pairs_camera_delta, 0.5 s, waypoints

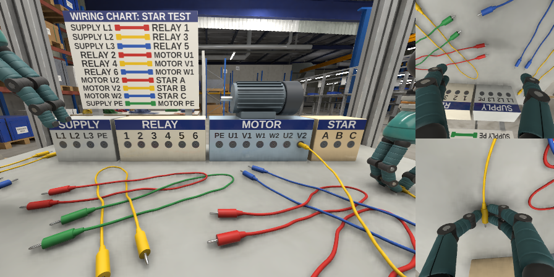R 396 91 310, 1 96 26, -100 -1 8, 9, tips 0 -14 146, 12 13 147, -12 13 147. L -309 -34 228, 0 90 44, -100 1 -1, 126, tips 0 75 145, 12 -74 147, -12 -74 147. Base. Head 0 15. Camera 184, 0 -97 -26

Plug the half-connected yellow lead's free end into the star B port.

R: position x=-1 y=+2 z=+0 rotation rx=-0.1 ry=-0.1 rz=+0.2 grip=-9 thumb thumb_x=+0 thumb_y=+11 thumb_z=-5 index index_x=+0 index_y=-7 index_z=-3 middle middle_x=+0 middle_y=-7 middle_z=-3 | L: position x=+1 y=+0 z=+0 rotation rx=+0.5 ry=+0.0 rz=+0.1 | base forward=+0 left=+0 turn_left=+0.0
